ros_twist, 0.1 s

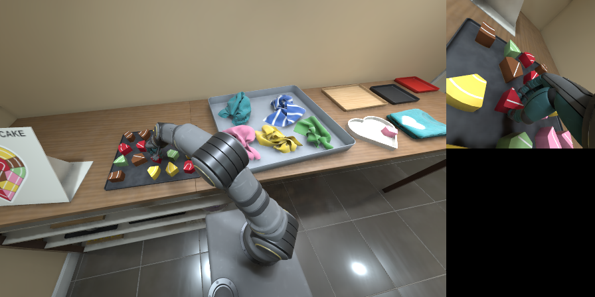R 459 374 36, 1 0 -100, 57 82 1, 20, tips 12 21 105, 18 56 105, 3 52 105. Base. Head -10 52. Camera 14 146 596, 61 -11 -79, -17 -98 0

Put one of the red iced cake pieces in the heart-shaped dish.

twist: {linear: {x: 0.000, y: 0.000, z: 0.000}, angular: {x: 0.00, y: 0.00, z: 0.00}}
gripper: {position: 0.006}
thumb: {thumb_x: 0.000, thumb_y: 0.000, thumb_z: 0.000}
index: {index_x: 0.000, index_y: 0.000, index_z: 0.000}
middle: {middle_x: 0.000, middle_y: 0.000, middle_z: 0.000}
cmd_vel: {linear: {x: 0.000, y: 0.000}, angular: {z: 0.00}}
head: {pan: 0.00, tilt: 0.00}
